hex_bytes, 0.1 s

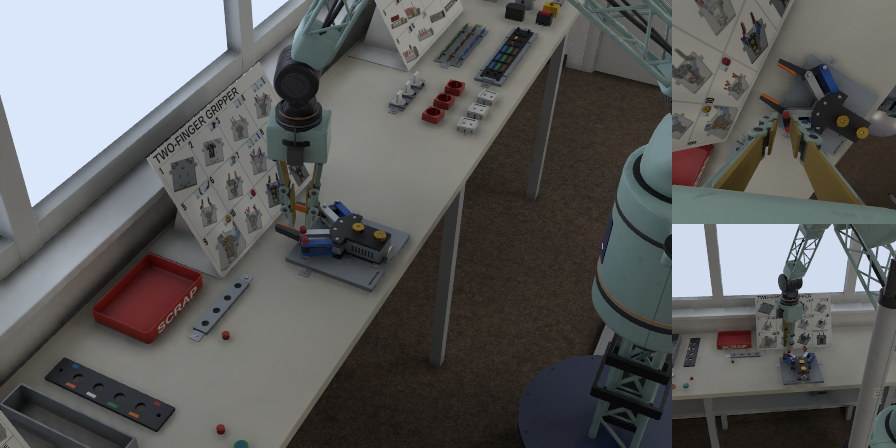R -70 1197 1440, -1 100 0, 99 1 -11, 24. Base. Camera 2105, 0 65 76, 100 0 0

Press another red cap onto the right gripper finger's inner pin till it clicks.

7077828278087FB746D09800800800
